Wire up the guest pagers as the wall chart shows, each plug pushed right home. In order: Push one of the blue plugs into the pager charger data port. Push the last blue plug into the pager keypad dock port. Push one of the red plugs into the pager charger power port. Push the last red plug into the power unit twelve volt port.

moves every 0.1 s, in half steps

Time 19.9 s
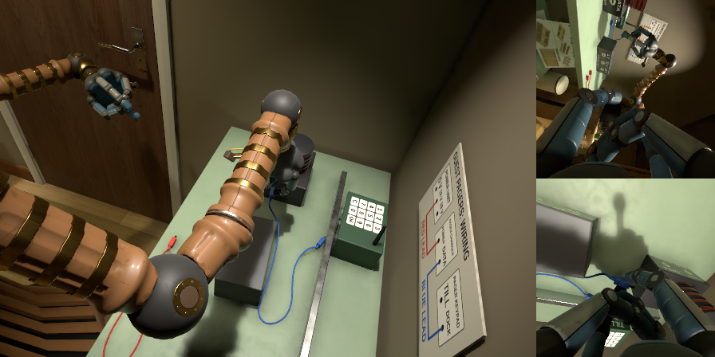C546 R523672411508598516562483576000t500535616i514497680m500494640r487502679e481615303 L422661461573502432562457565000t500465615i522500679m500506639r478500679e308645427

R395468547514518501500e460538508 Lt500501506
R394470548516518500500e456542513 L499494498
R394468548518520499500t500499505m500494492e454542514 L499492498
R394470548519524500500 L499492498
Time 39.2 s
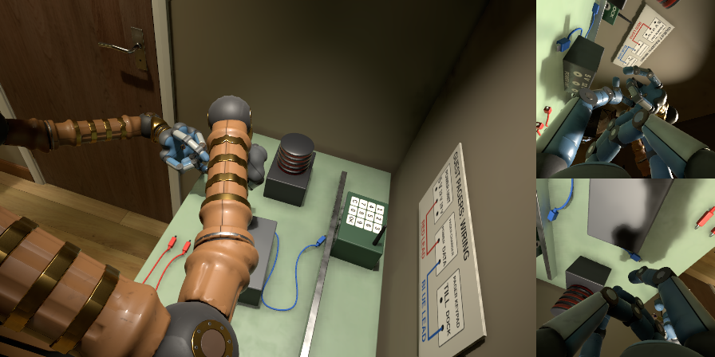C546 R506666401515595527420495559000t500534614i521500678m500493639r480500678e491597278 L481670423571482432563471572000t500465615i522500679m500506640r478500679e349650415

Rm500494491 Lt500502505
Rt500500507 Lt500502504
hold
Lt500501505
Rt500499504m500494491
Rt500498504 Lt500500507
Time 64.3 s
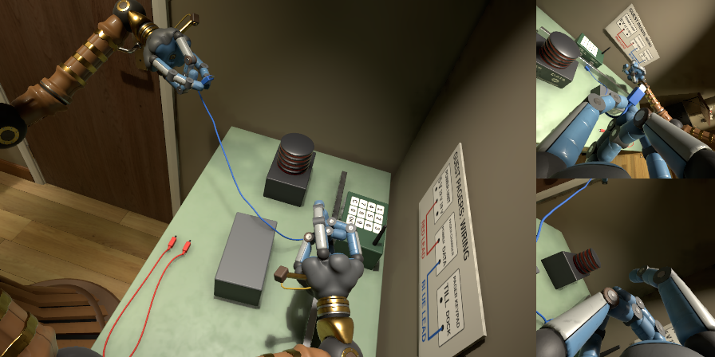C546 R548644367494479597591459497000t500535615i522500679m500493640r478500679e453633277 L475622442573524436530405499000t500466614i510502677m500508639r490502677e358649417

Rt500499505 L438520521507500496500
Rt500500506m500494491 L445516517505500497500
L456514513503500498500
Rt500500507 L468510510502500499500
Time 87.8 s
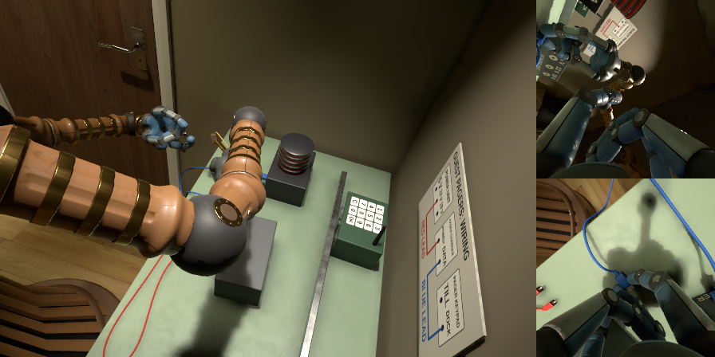C546 R496698419486599501598514490000t500536615i516501680m500493639r483500681e492600318 L463667449571458444557489581000t500465615i522500679m500507639r477500679e351650418

R499436498e517472494 L512496486t500501504m500506491
R500430500505498501500e519470486 L514496484
R503436501511492503500 L512496486
R503444501520486506500 L513498487t500501505
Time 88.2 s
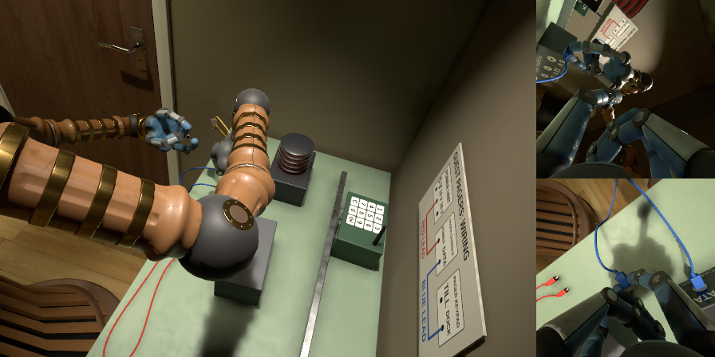C546 R496684419485599505599515493000t500536615i516501680m500493639r483500681e495595313 L466666446571457444557489581000t500465614i522500679m500508639r477500679e352650417

R507442503531480509500 L513496487t500501506
R509444504538478509500 L512496486
R509450504542478507500e488516435 L511496487t500500507m500506491
R509458504543478505500 L510498489500498500500
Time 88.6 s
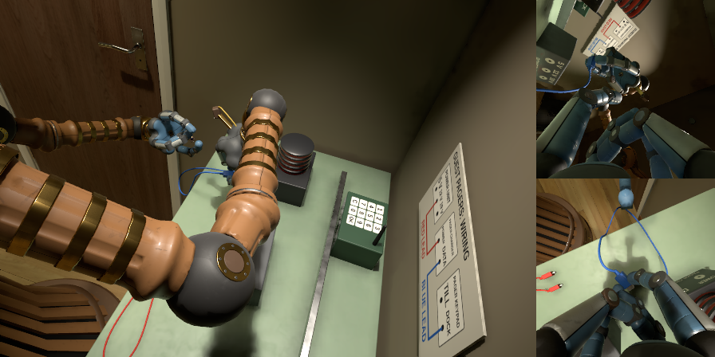C546 R498673421478594525597520511000t500535615i516501680m500493639r483500681e494597299 L469666444571458444557489581000t500465614i522500679m500508639r477500679e353650417

R508464505544478504500 L508498490
R506470506543480502500 L508496490t500501504m500506491
R507474503544480499500 L509496492
R507476503546482498500 L508498490
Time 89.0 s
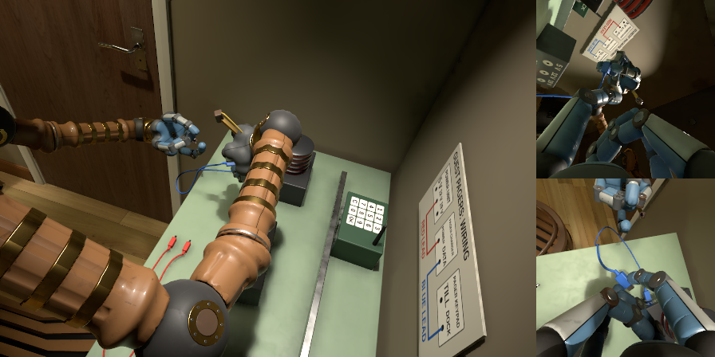C546 R499665423470581550593514533000t500536615i516501680m500493639r483500681e487606287 L472665442571458444557489582000t500465615i522500679m500507639r477500679e353650417

R504478502546484498500e455546471 L510498489t500501505
R502480503545484496500 L510496489t500501506
R504480502545486494500 L510496489
R502478503546488491500 L511496491t500500507m500506491
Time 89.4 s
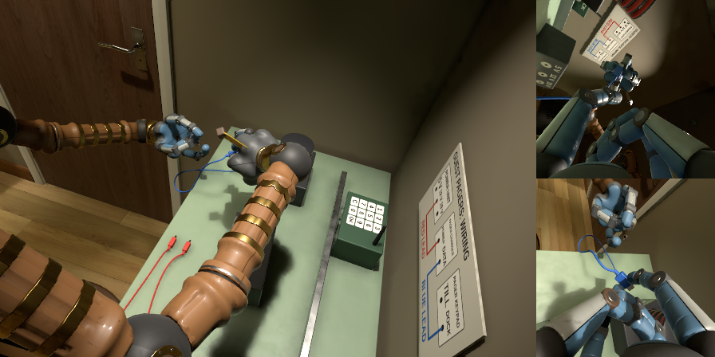C546 R501659424464561571588497547000t500535615i516501680m500493639r483500681e476616281 L475665440571457444557489582000t500466614i522500679m500508639r477500679e354649416

R505474504545490489500 L513496490
R504474507541492491500 L513496487
R504476507534496494500 L513496487t500501504m500506491
R500480504520498495500 L511498491
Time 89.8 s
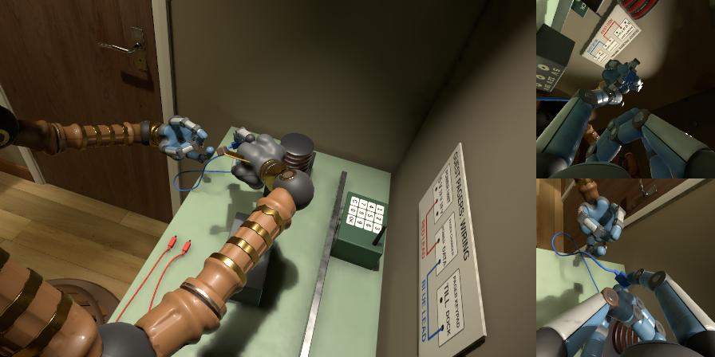C546 R503653426462536585583473548000t500536615i516501680m500493639r483500681e465626283 L478664437571457444557489582000t500465615i522500679m500507640r477500679e355649416

R498490501508500498500 L504498495
Lt500501505
Lt500501506
Lt500500506
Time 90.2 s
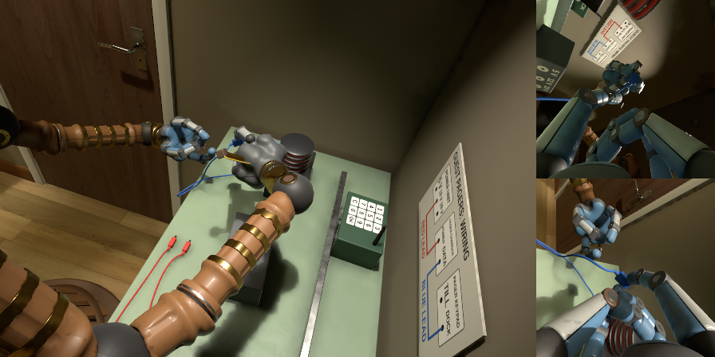C546 R503651426462533586583471547000t500535615i516501680m500494639r483500681e464627283 L479664436572458445557489582000t500466614i522500679m500508639r477500679e356649416

Lt500500507m500506491
hold
R497498502
Lt500501504m500506491
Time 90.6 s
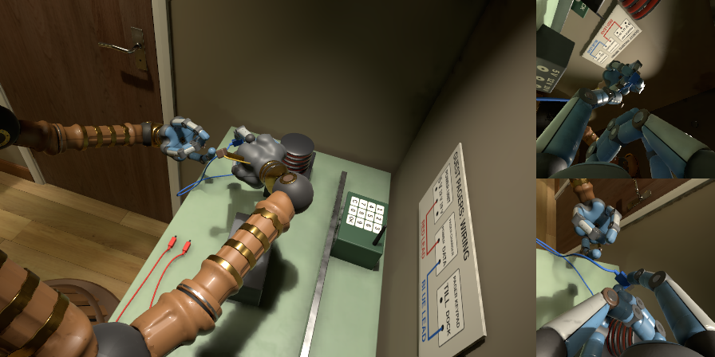C546 R503651426462533586583471547000t500536615i516501680m500493639r483500681e464627283 L479664436572458445557489582000t500465615i522500679m500507640r477500679e356649416

hold
hold
Lt500501505
Lt500501506
L507494496500502500500
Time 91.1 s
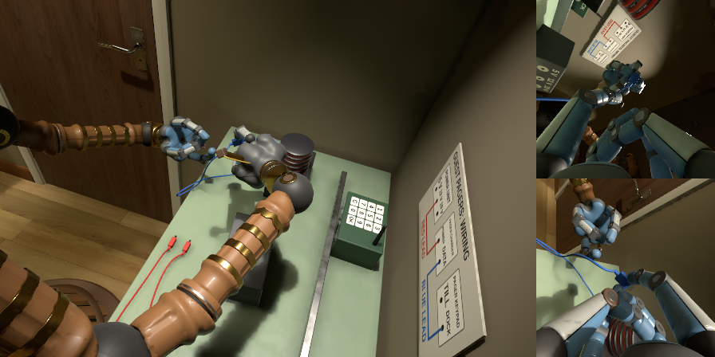C546 R503651426462533586583471547000t500535615i516501680m500494639r483500681e464627283 L479664436571458444557489582000t500465614i522500679m500508639r477500679e356649416

L520486490502504499500t500500507m500506491
L534478482503504501500
L543472474503506501500
L541472475504508500500t500501504m500506491e549490492
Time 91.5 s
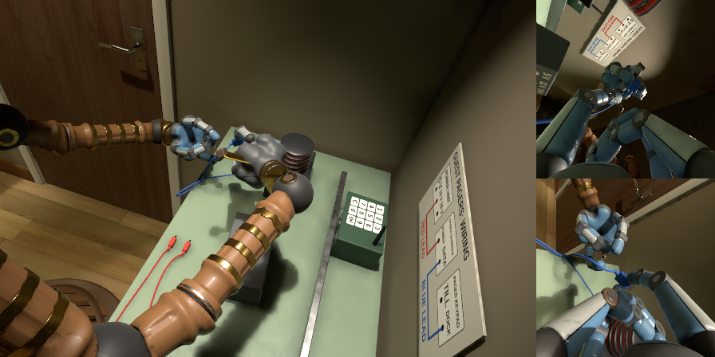C546 R503651426462533586583471547000t500536615i516501680m500493639r483500681e464627283 L488659432569459440560487579000t500465615i522500679m500507640r477500679e361648415

L536476483504506500500
L527482486502504499500
L516486492500502500500t500501505
L507492496t500501506
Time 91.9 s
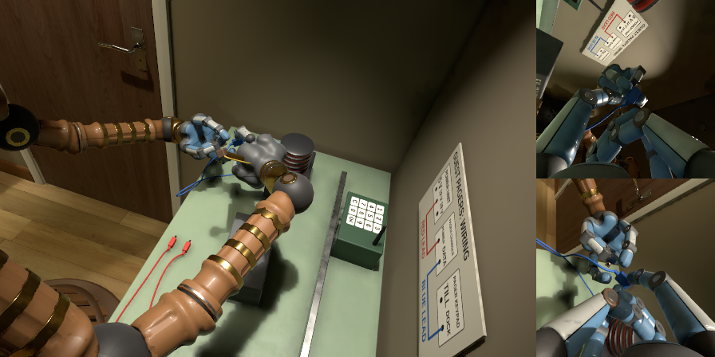C546 R503651426462533586583471547000t500535615i516501680m500494639r483500681e464627283 L494656429567459438563486577000t500466614i522500679m500508639r477500679e368647414

L501496497
Lt500500507m500506491
hold
Li495500500r505500500
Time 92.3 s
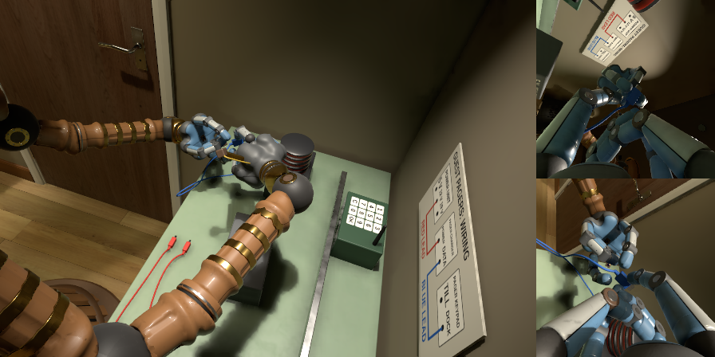C546 R503651426462533586583471547000t500536615i516501680m500493639r483500681e464627283 L494656429567459438563486577000t500465615i522500679m500507639r477500679e368647414

Lt500501504m500506491
Li495500500r505500500
Li494500499r505500499
Lt500501505i494500499r506500499
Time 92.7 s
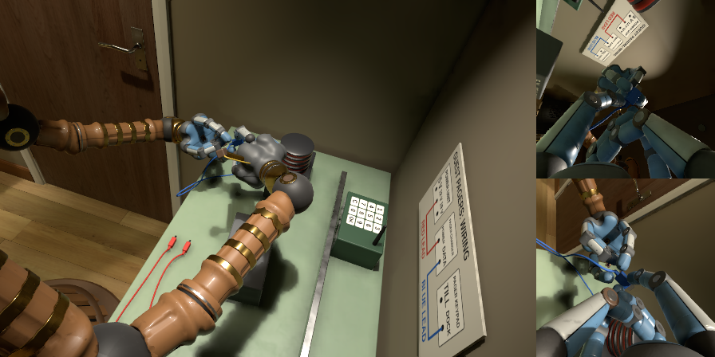C546 R503651426462533586583471547000t500535615i516501680m500493639r483500681e464627283 L494656429567459438563486577000t500465614i515500679m500508639r484500679e368647414

Lt500501506i493500498r507500498
Li492500497r507500498
Lt500500507i492500496m500506491r508500497
Li491500496r508500496
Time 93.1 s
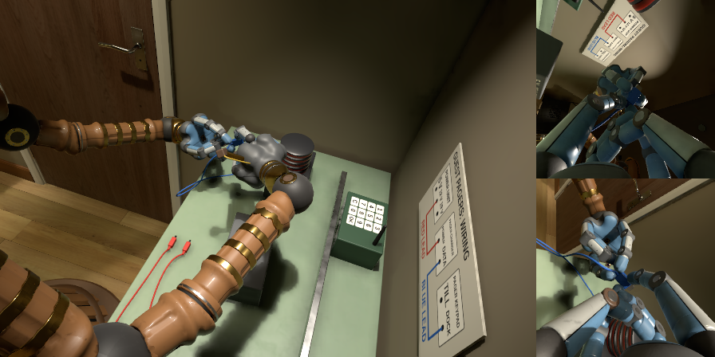C546 R503651426462533586583471547000t500536615i516501680m500493639r483500681e464627283 L494656429567459438562486577000t500465615i511500678m500507639r489500678e368647414

Li490501495r510500495
Lt500501504i490501494m500506491r511500494
Li488501493r512500493
hold
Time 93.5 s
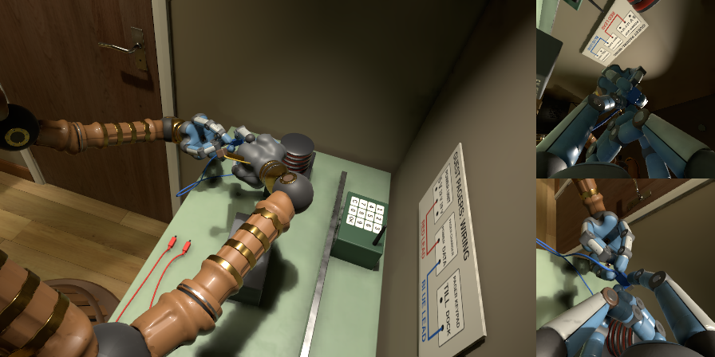C546 R503651426462533586583471547000t500536615i516501680m500493639r483500681e464627283 L494656429567459438562486577000t500465615i511500678m500507639r489500678e368647414

Lt500501505i498501498r502500498
Lt500501506i505501501r495500501
hold
Lt500500507i505500501m500506491r495500501
